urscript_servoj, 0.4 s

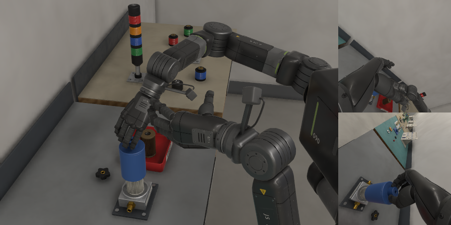R joints 102 46 -91 96 87 -55 -15, 562 -156 1079, 31 -15 -94, 47 88 1, 23, tips 15 29 124, 21 66 125, 4 68 125, -12 62 121, -28 64 109. L joints 64 24 -11 114 69 -75 96, 469 64 1342, 1 -100 -6, -100 -1 8, 96, tips 15 12 123, 21 -106 124, 4 -106 125, -13 -107 122, -28 -104 102. Torso joints 310. Camera 600 728 1775, -13 -81 -57, -99 16 -1
servoj([1.7823, 0.8017, -1.5885, 1.6827, 1.5172, -0.9556, -0.2542]) # right
rq_move(193) # right
set_thumb([0.015, 0.029, 0.124]) # right
set_index([0.021, 0.066, 0.125]) # right
set_middle([0.004, 0.068, 0.125]) # right
set_ring([-0.012, 0.062, 0.121]) # right
set_little([-0.028, 0.064, 0.109]) # right
servoj([1.1128, 0.4109, -0.1930, 1.9885, 1.1973, -1.3093, 1.6789]) # left
rq_move(0) # left
set_thumb([0.015, 0.012, 0.123]) # left
set_index([0.021, -0.106, 0.124]) # left
set_middle([0.004, -0.106, 0.125]) # left
set_ring([-0.013, -0.107, 0.122]) # left
set_little([-0.028, -0.104, 0.102]) # left
set_torso([0.310])

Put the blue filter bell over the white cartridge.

servoj([1.7691, 0.8065, -1.6047, 1.6927, 1.4979, -0.9303, -0.2447]) # right
rq_move(232) # right
set_thumb([0.016, 0.049, 0.118]) # right
set_index([0.020, 0.055, 0.122]) # right
set_middle([0.005, 0.060, 0.122]) # right
servoj([1.1164, 0.4109, -0.1928, 1.9879, 1.1980, -1.3108, 1.6805]) # left
